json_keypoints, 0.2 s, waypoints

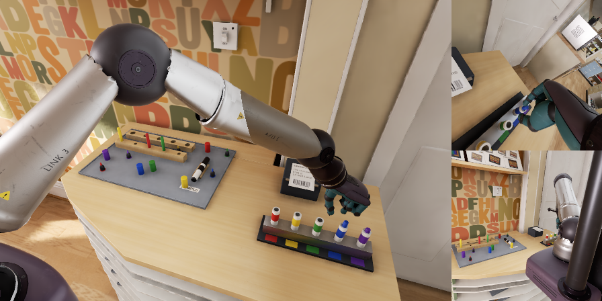R 523 -524 138, 0 1 -100, 41 -91 0, 10, tips 15 29 125, 16 62 126, 7 45 64, -10 43 57, -22 41 52. Base. Camera 18 -400 643, 76 26 -59, 32 -95 0
{"arm": {"points": [522.6, -524.7, 258.0, 516.9, -510.3, 138.0, 529.2, -537.3, 137.9], "thumb": [15.3, 28.7, 124.5], "index": [16.2, 61.8, 125.7], "middle": [6.6, 44.9, 63.5], "ring": [-9.8, 42.6, 56.7], "little": [-21.8, 41.4, 51.5]}, "base": [0.0, 0.0, 0.000]}

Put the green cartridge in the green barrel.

{"arm": {"points": [541.3, -465.7, 264.9, 532.5, -448.5, 145.1, 550.5, -481.0, 144.8], "thumb": [15.4, 24.5, 124.5], "index": [15.2, 68.8, 125.7], "middle": [6.6, 43.9, 70.5], "ring": [-9.8, 40.6, 63.7], "little": [-20.8, 39.4, 56.5]}, "base": [0.0, -0.2, 0.000]}
